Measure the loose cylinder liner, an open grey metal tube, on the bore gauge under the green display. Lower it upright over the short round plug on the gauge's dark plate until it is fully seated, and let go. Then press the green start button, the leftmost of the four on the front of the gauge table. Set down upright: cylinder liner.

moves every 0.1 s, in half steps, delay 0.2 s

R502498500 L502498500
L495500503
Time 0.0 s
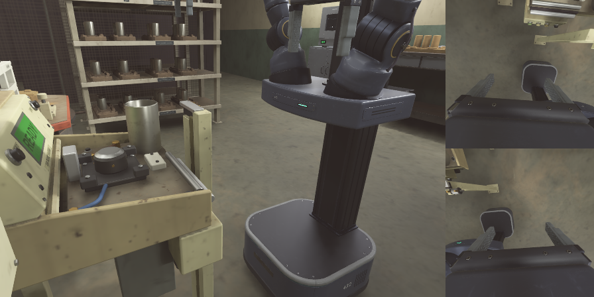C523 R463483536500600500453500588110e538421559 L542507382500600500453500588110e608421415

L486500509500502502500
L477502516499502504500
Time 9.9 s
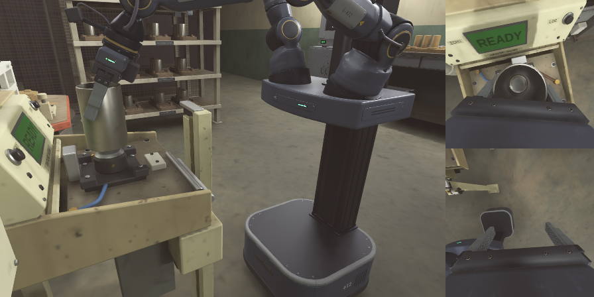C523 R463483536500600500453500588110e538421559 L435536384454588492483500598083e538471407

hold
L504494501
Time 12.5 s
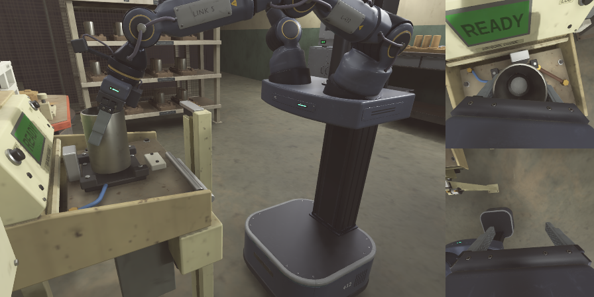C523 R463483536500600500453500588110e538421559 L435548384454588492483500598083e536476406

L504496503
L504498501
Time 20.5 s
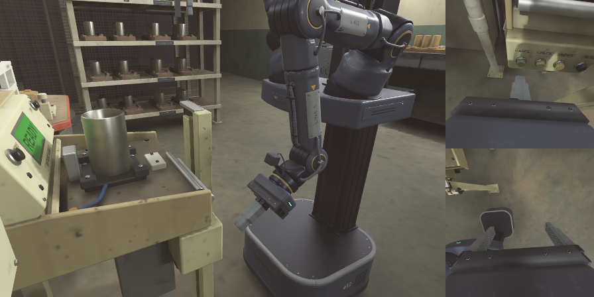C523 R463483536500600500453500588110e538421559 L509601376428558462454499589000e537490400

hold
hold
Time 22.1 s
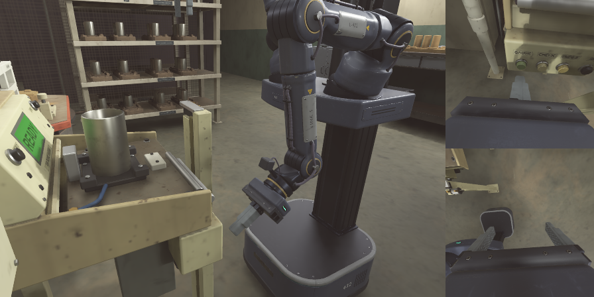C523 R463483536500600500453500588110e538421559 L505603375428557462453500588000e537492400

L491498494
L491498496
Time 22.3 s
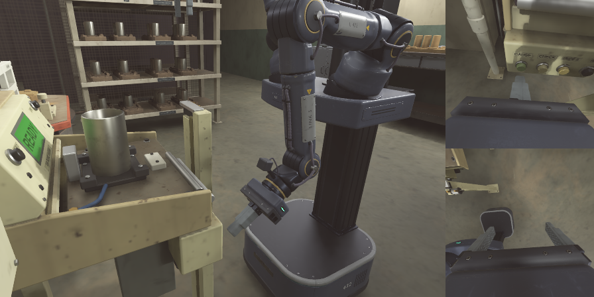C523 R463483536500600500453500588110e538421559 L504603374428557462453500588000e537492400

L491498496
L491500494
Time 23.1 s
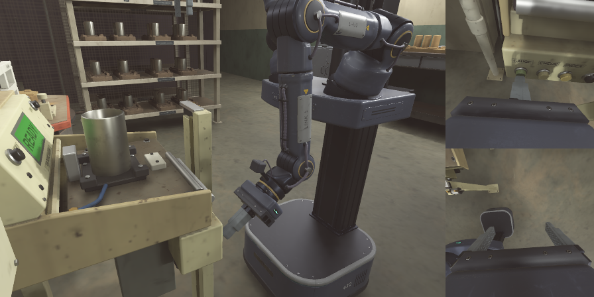C523 R463483536500600500453500588110e538421559 L500603372428557462453500588000e537491400

L496498497
L497498495
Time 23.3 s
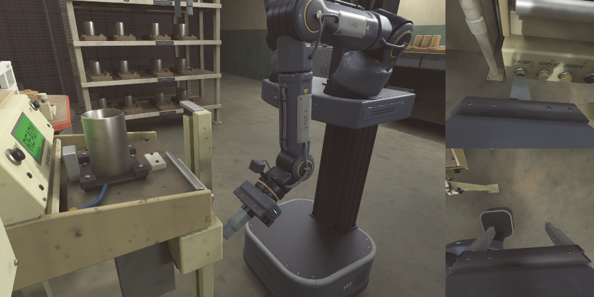C523 R463483536500600500453500588110e538421559 L500603372428558462453500588000e537491400

L497496495
L497496495
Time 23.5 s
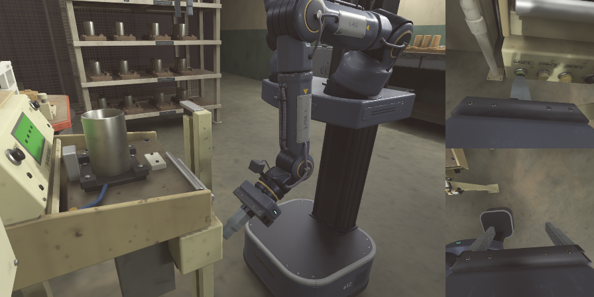C523 R463483536500600500453500588110e538421559 L500603372428558462453500588000e537491400

L495496495
L495496495
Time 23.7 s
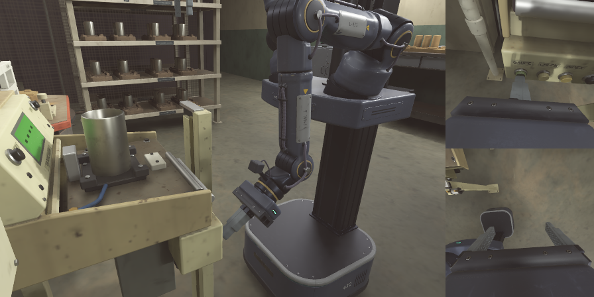C523 R463483536500600500453500588110e538421559 L500603372428558462453500588000e537491400

L493496495
hold
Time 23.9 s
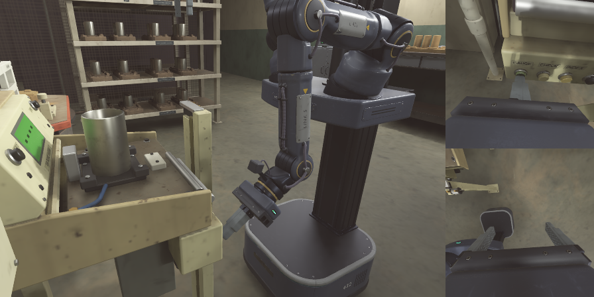C523 R463483536500600500453500588110e538421559 L500603372428558462453500588000e537491400

L491496494
L502498500500500502500
hold
L500498498
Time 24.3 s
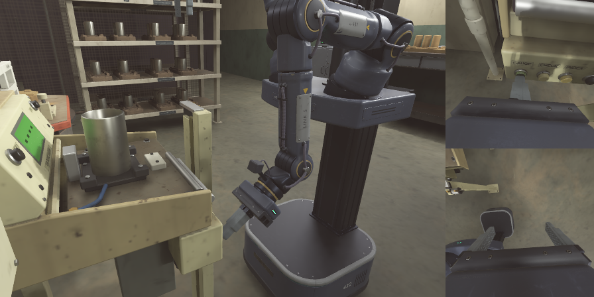C523 R463483536500600500453500588110e538421559 L500603372428558462453500588000e537491400

L498498498
hold
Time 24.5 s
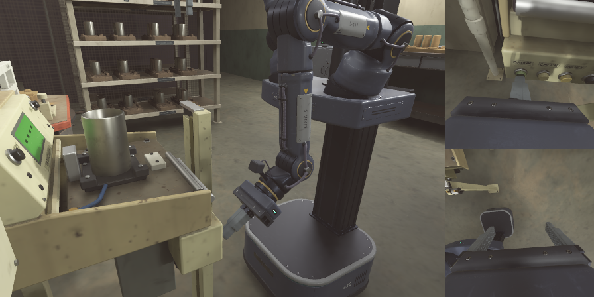C523 R463483536500600500453500588110e538421559 L500603372428558462453500588000e537491400

hold
L506498501
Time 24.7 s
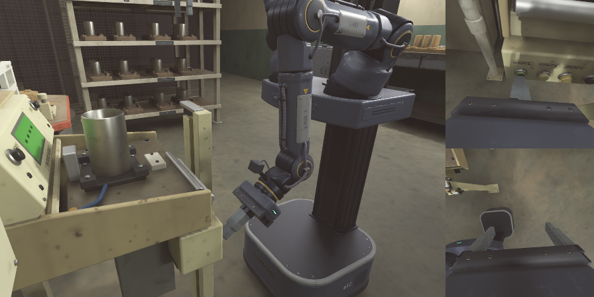C523 R463483536500600500453500588110e538421559 L500603372428558462453500588000e537491400

L515498505
L524496511
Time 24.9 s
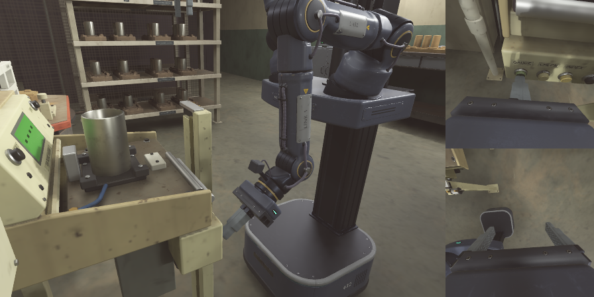C523 R463483536500600500453500588110e538421559 L500603372428558462453500588000e537491400

L531494516
L539490520
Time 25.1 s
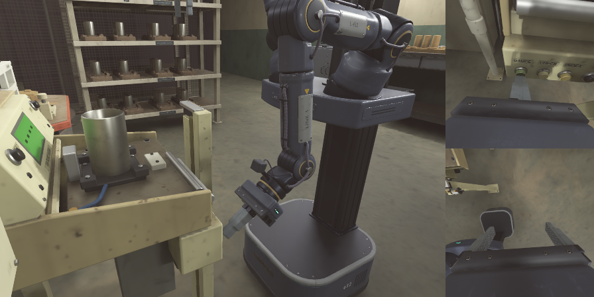C523 R463483536500600500453500588110e538421559 L501603372428558462453500588000e537491400

L543484521500500500525
L547480521
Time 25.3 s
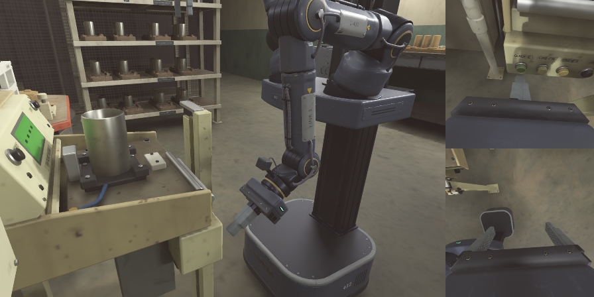C523 R463483536500600500453500588110e538421559 L505602374428558462453500588000e537491400

L548474524500500500540
L546470523500500502540
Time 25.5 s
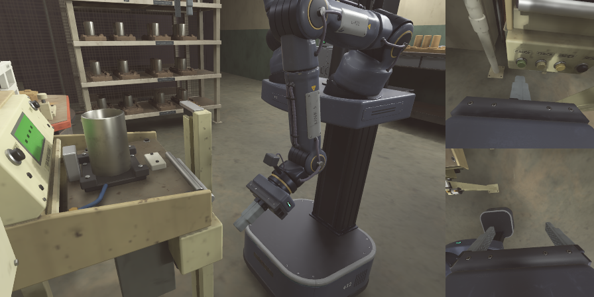C523 R463483536500600500453500588110e538421559 L511600377428558462453500588000e538489399

L541466520500500502540
L539466518500500500540
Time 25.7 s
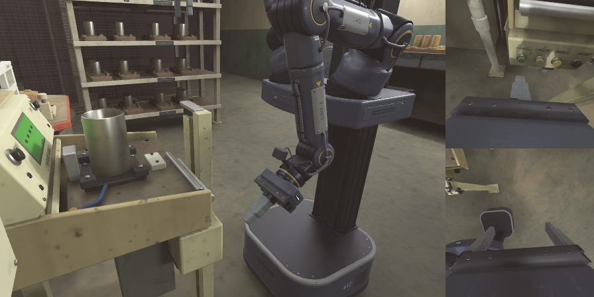C523 R463483536500600500453500588110e538421559 L514598379428558462453500588002e538488399

L533466517500500500540
L529470516500500500540e501480504
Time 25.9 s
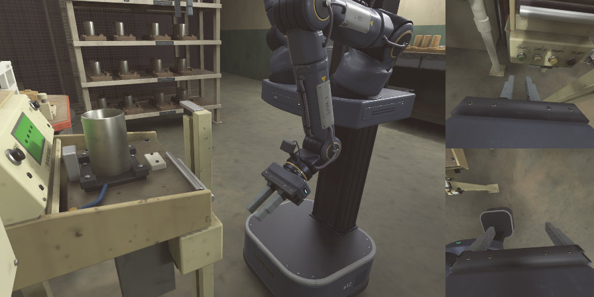C523 R463483536500600500453500588110e538421559 L519594381428557462453500588031e539486398

L522472512500500500540e501482506
L517476509500500500540
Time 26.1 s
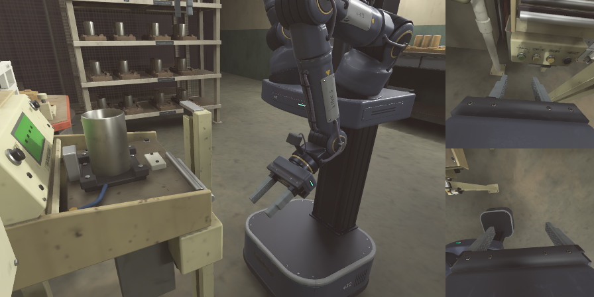C523 R463483536500600500453500588110e538421559 L522591383428558462453500588059e540484398

L513482507500500500529
hold
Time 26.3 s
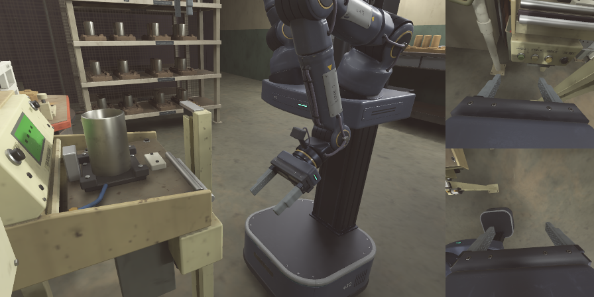C523 R463483536500600500453500588110e538421559 L524588384428558462453500588088e540482399

L504496501
hold
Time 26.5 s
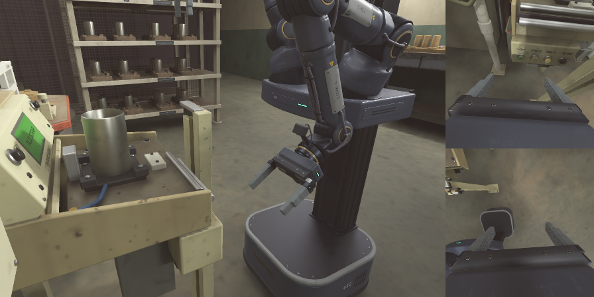C523 R463483536500600500453500588110e538421559 L525586385428558462453500588110e540480399

hold
hold
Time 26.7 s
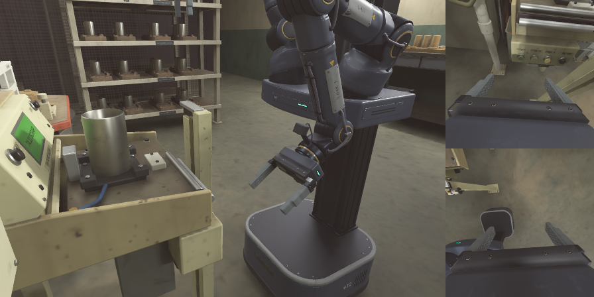C523 R463483536500600500453500588110e538421559 L525586385428558462453500588110e540480399

hold
hold
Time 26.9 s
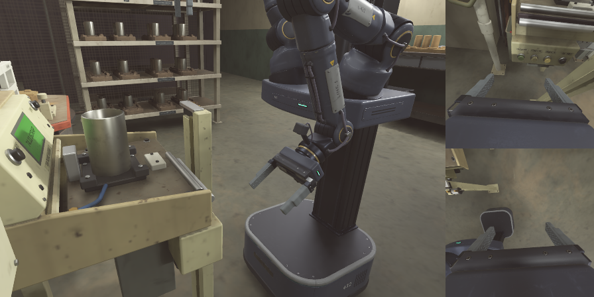C523 R463483536500600500453500588110e538421559 L525586385428558462453500588110e540480399

hold
hold
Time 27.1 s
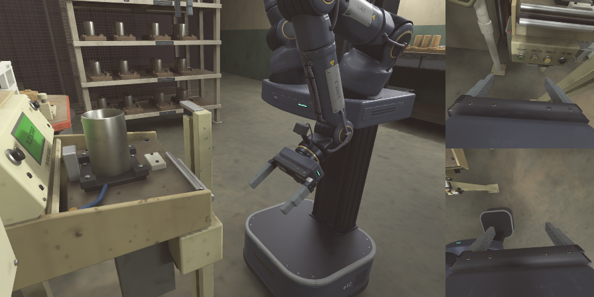C523 R463483536500600500453500588110e538421559 L525586385428558462453500588110e540480399

hold
hold
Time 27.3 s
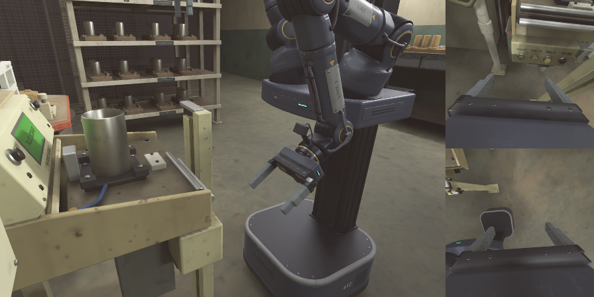C523 R463483536500600500453500588110e538421559 L525586385428558462453500588110e540480399

done
